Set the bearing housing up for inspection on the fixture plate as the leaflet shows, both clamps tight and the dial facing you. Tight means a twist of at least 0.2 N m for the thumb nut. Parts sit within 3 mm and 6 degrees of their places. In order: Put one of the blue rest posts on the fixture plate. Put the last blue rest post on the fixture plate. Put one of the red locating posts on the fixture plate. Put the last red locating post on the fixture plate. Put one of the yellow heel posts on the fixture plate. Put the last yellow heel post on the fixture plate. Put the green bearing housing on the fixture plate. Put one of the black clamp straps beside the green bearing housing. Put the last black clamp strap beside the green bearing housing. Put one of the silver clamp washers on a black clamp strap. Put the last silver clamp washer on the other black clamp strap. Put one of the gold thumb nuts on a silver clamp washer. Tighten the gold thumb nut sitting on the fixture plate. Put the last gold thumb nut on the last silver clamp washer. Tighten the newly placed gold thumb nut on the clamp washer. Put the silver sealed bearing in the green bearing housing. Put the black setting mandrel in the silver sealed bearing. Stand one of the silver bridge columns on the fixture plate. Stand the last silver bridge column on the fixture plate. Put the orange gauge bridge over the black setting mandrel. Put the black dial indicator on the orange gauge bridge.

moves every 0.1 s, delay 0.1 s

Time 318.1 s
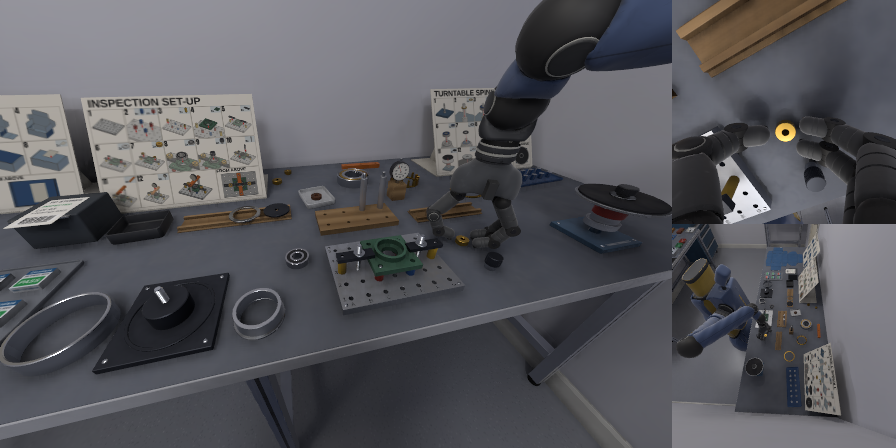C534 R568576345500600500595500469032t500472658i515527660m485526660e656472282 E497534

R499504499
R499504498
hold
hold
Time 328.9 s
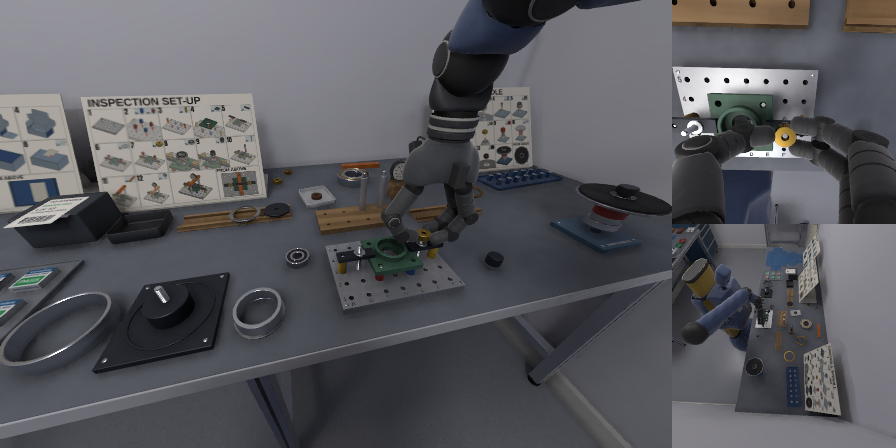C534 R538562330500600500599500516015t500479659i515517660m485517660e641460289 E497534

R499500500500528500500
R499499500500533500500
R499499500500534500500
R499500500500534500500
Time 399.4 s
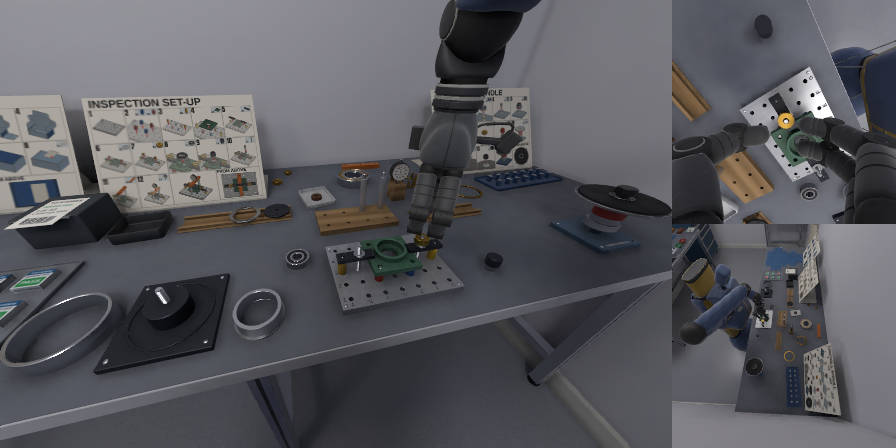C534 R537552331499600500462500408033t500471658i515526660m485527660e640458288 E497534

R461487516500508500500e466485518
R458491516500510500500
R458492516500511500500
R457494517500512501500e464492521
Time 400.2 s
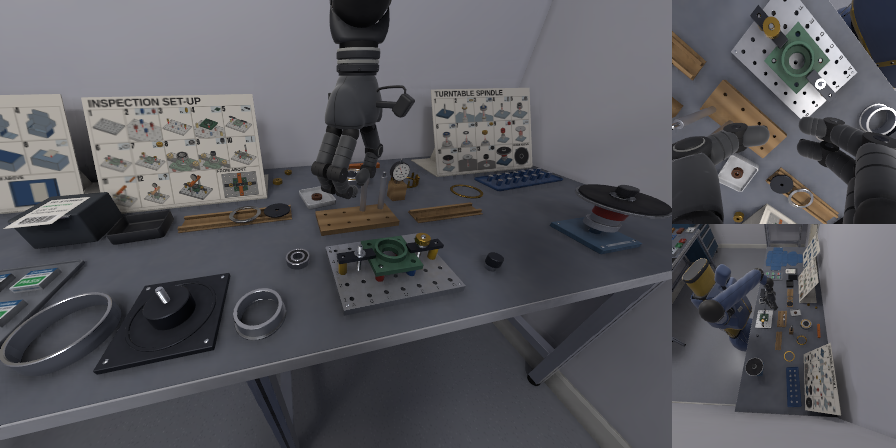C534 R506544347500600499437500422033t500471658i515526660m485527660e609447304 E497534

R478499539501514501500e470496511
R483501542501514501500e471492504
R484500542501514500500
R484501542501514500500
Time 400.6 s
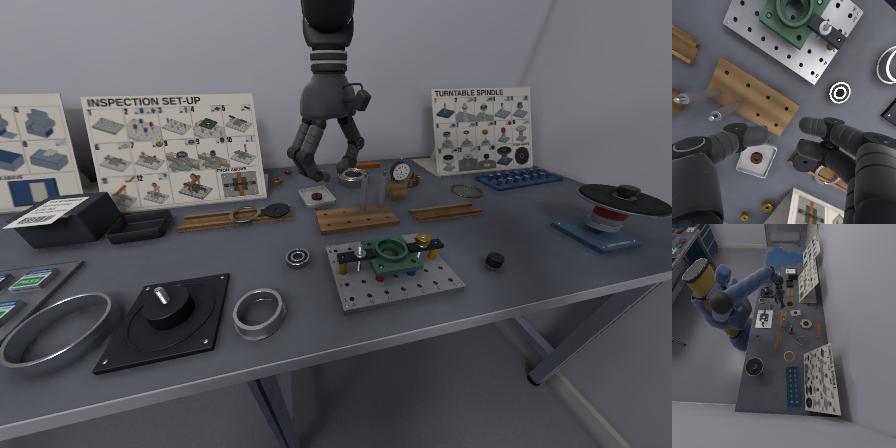C534 R496544363500600499422499438033t500471658i515526660m485527660e594445310 E497534

R484501543502513500500e474506519
R485501542502512500500
R485501541502511500500
R486503542501509500500e471510518
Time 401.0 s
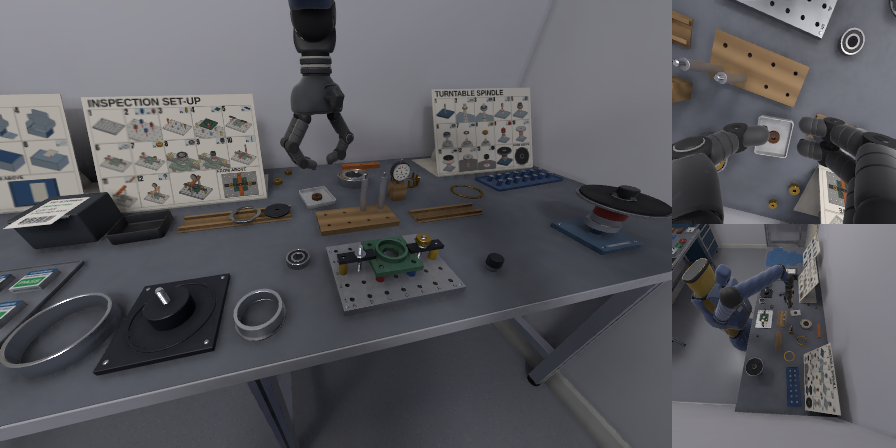C534 R490545382500600499411500454033t500471658i515526660m485527660e582447318 E497534

R486505543501507500500
R487508542501505500500
R487511542e471513519
R488513542502500500500
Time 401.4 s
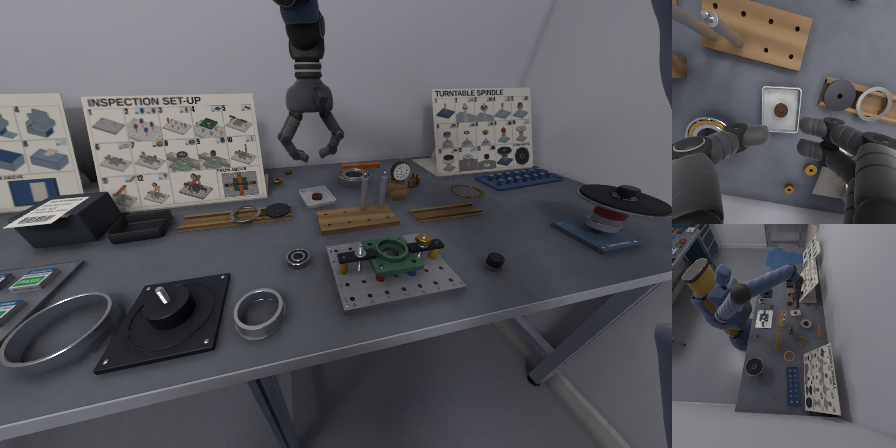C534 R485547398500600499407500463033t500471658i515526660m485527660e569451326 E497534

R488513542
R488512541
R487512540
R485512539
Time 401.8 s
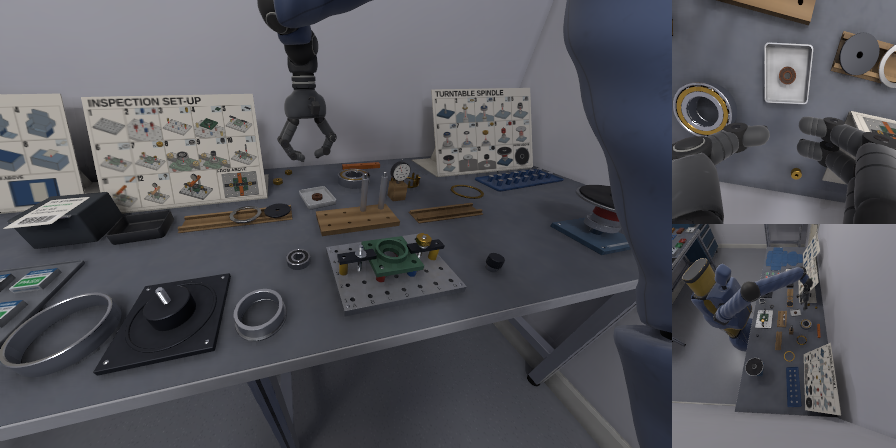C534 R480553418500600499407500464033t500471658i515526660m485527660e555458334 E497534

R482513540e457524516
R479513539
R476512537
R474511532
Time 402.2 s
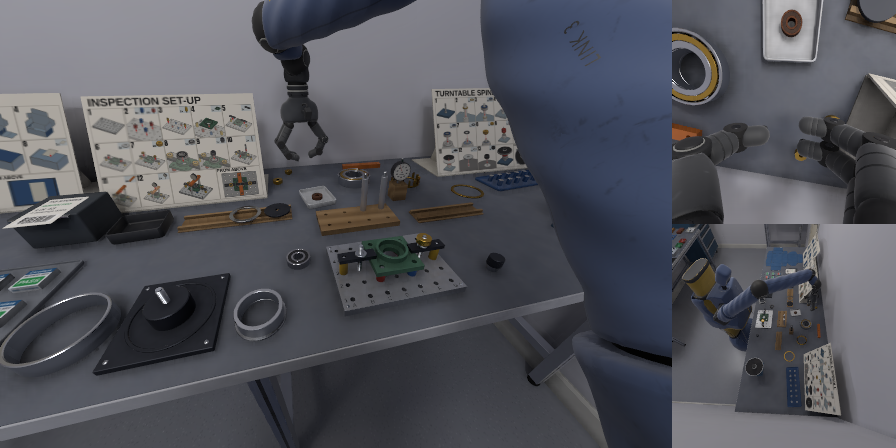C534 R473559435500600499407500464033t500471658i515526660m485527660e536467340 E497534

R474511526
R476511520
R480512516
R486514509
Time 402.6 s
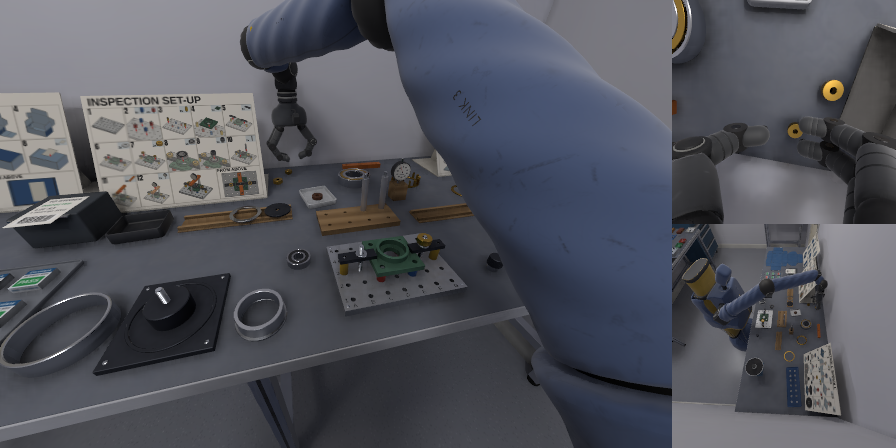C534 R463564447500600499407500464033t500471658i515526660m485527660e517479344 E497534

R492514504
R497511501
R499507500
hold
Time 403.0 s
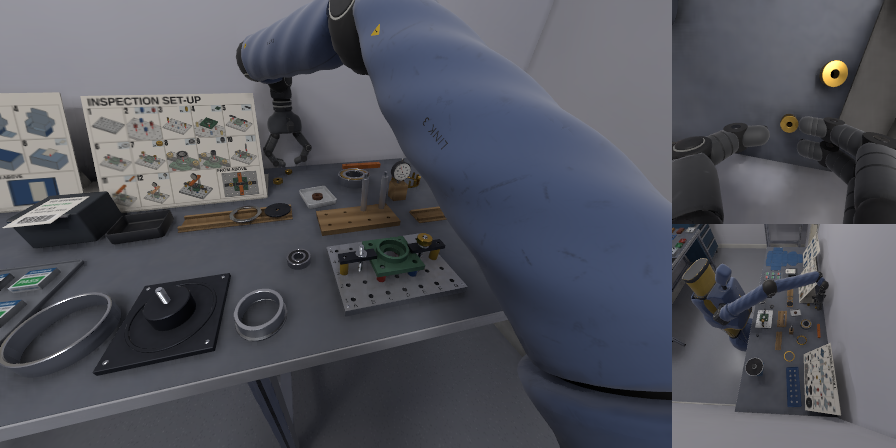C534 R459570450500600500407500464033t500471658i515526660m485527660e512485346 E497534

hold
hold
hold
hold
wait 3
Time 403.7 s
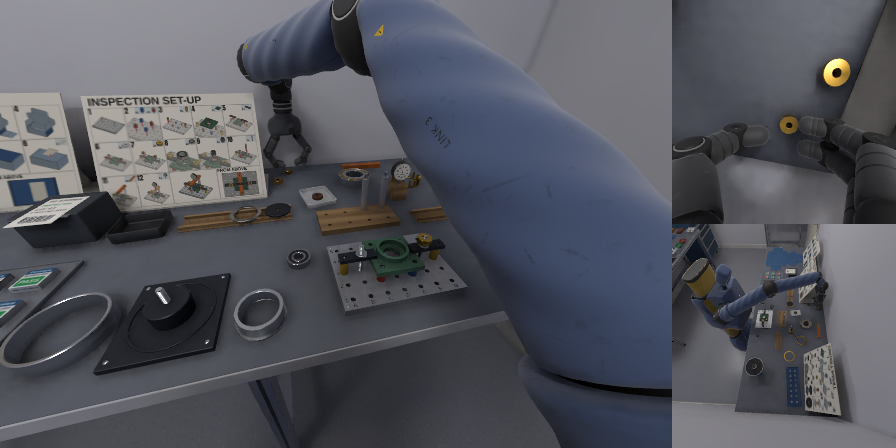C534 R459571450500600500407500464033t500471658i515526660m485527660e513485347 E497534

R499500498
R498502497
R498504496
R498505496
R499504497
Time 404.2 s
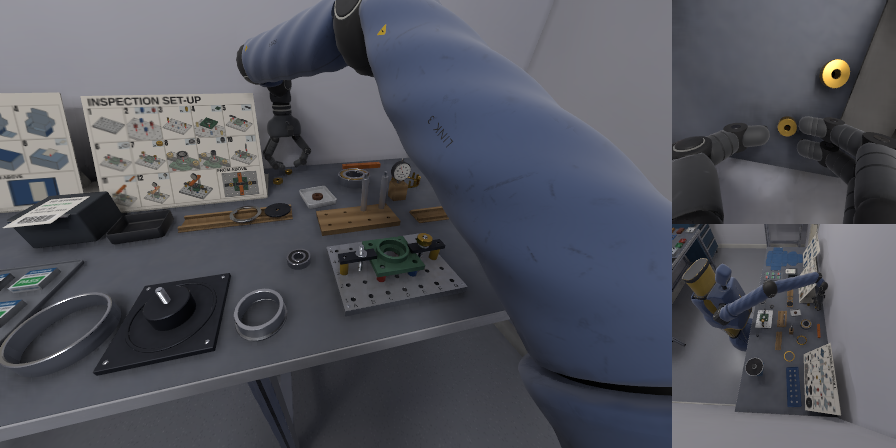C534 R458573449500600500407500464033t500471658i515526660m485527660e514486347 E497534

R499504497
R499505498500499500500
R499505498
R499505499
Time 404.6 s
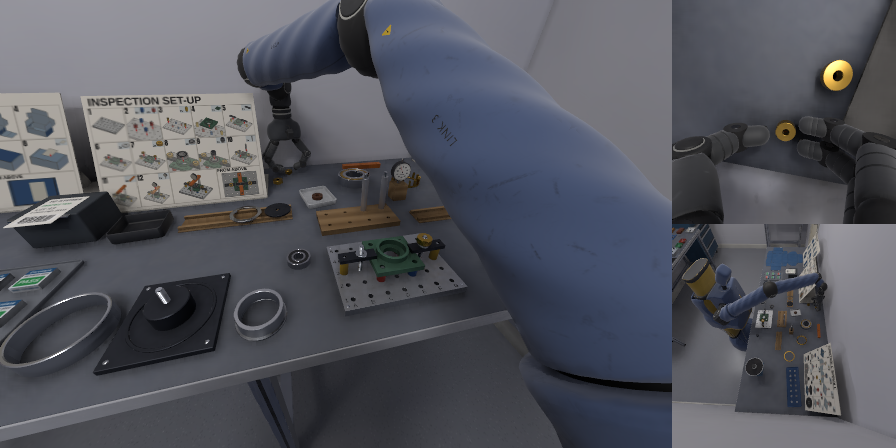C534 R458575449500600500407500463033t500471658i515526660m485527660e515486348 E497534

R500504499
R500505499
R500504498
R499503498
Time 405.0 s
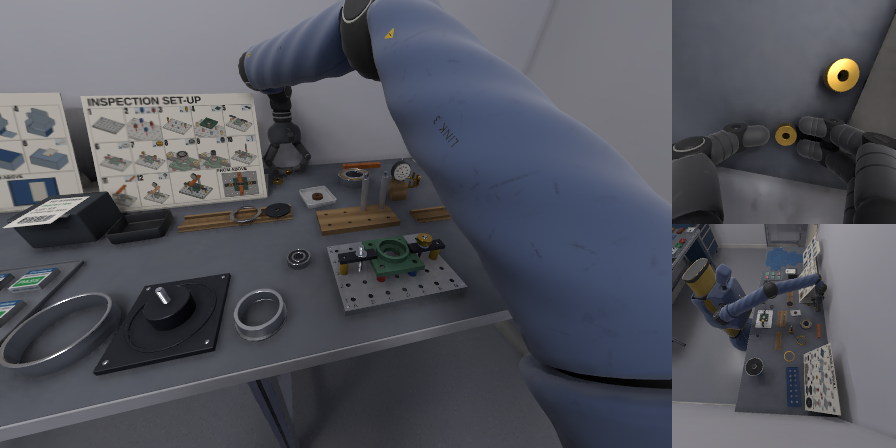C534 R458578449500600500407500463033t500471658i515526660m485527660e516487349 E497534

hold
hold
Rt500505500i500497500m500497500
Rt500507500i500495500m500495500
hold
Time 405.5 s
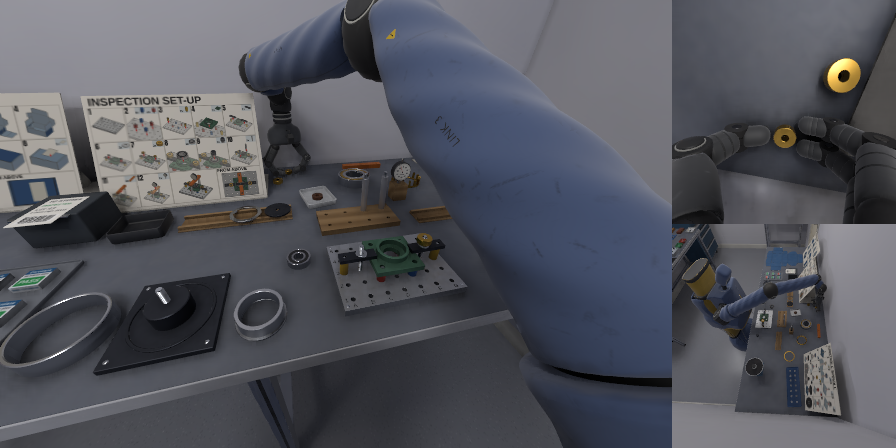C534 R458578449500600500407500463029t500474658i515525660m485526660e517487349 E497534

Ri500495500m500495500
Ri500495500m500495500
Rt500502500
Rt500497500i500495500m500495500
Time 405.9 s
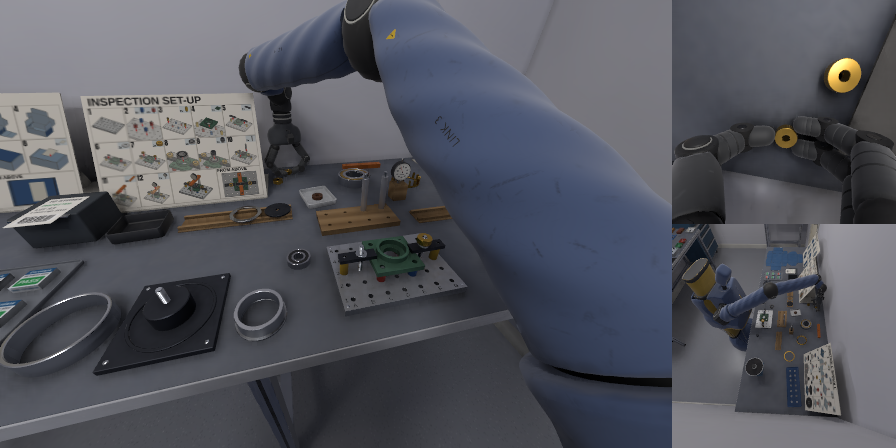C534 R458578449500600500407500463019t500478658i515519660m485520660e517487349 E497534

Ri500495500m500501500
Rt500501500i500501500m500500499
Rt500504499i500501500m500499500
R500499499i500500499m500498499
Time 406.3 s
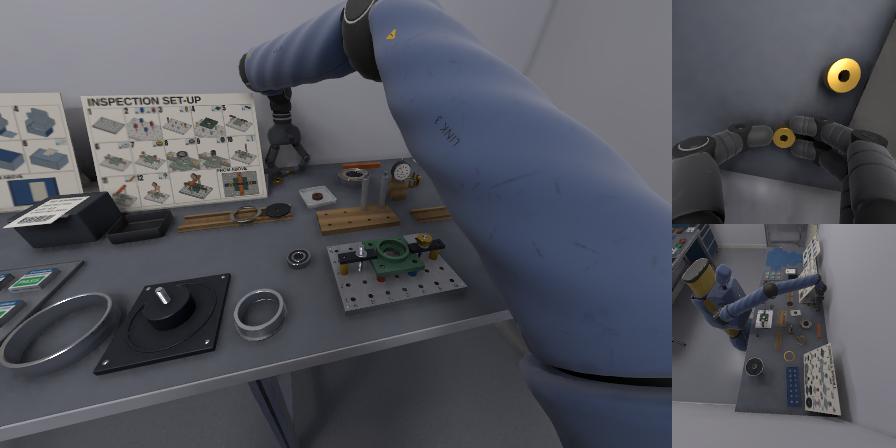C534 R458578449500600500407500463019t500477659i515517660m485519660e517487349 E497534

hold
Ri500498499m500498499
Rt500503499i500497499m500497499
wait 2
R500492499
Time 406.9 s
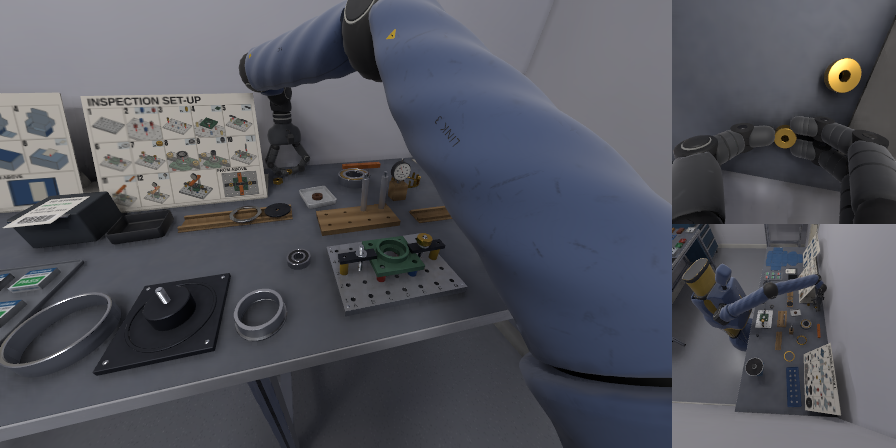C534 R458578449500600500407500463016t500478658i515516659m485518660e517487349 E497534

R501485498
R503477496
R505474493
R512473486
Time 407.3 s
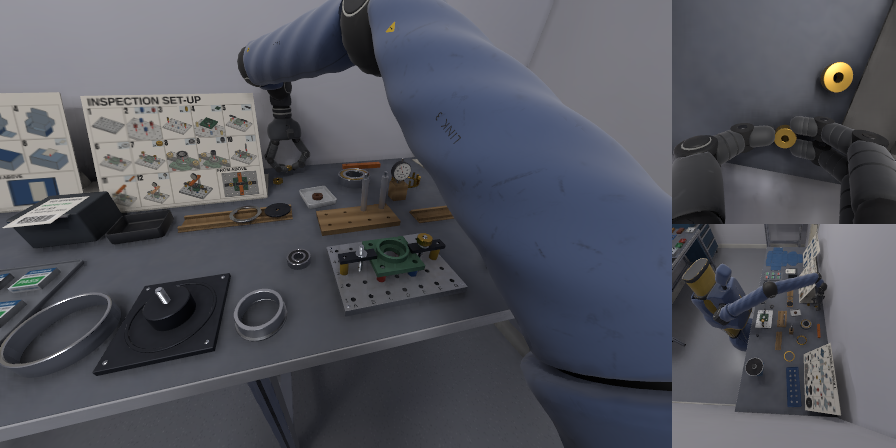C534 R458573448500600500407500463016t500478658i515516659m485518660e516485347 E497534

R518474479499499500500
R523477474499495500500
R524481472499491500500t500503499m500496499e537471488
R523483473500486500500t500504498
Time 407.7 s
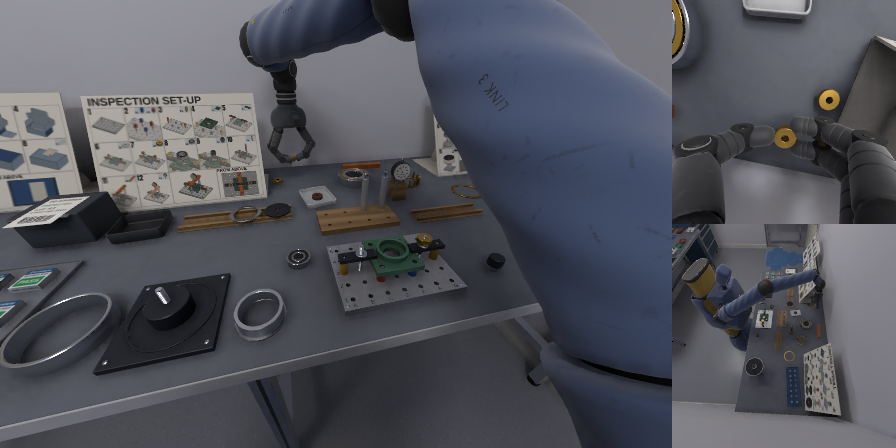C534 R465563441500600500408500460016t500478658i515516659m485518660e527474343 E497534

R520484474499482500500
R516486475499481500500t500505498i500497499m500496498
R513488475499481500500
R511489475500481500500t500504499m500495498
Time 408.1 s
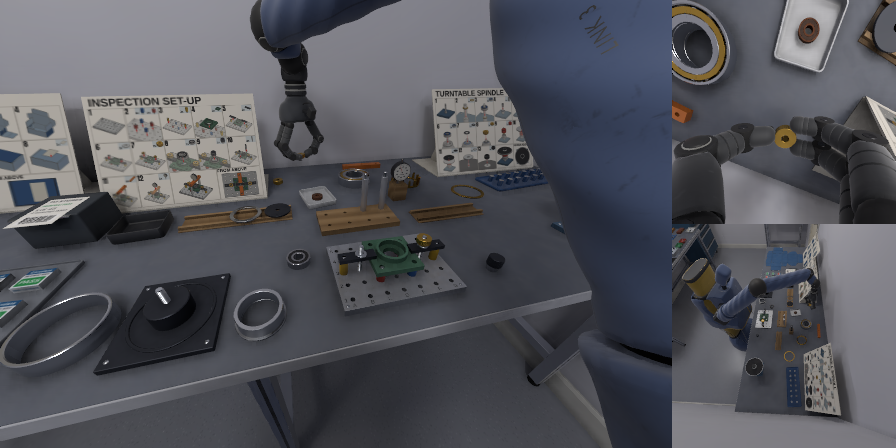C534 R474557430500600500420500440016t500479658i515516659m485518660e541462336 E497534

R510490475500481500500
R508492475499480500500
R507492476499480500500e518493493
R506493476499481500500
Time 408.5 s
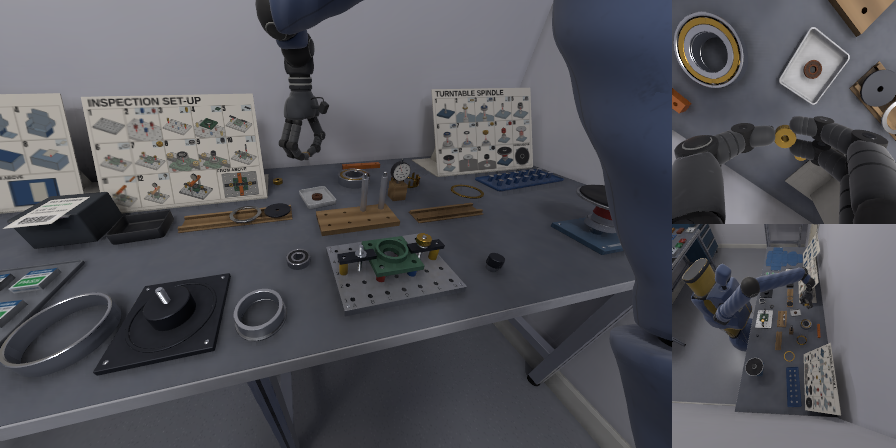C534 R478553420500600500441500420015t500479659i515516659m485518660e550454329 E497534

R506493477500481500500
R505494477500481500500
R505494478499481500500
R505494478499481500500
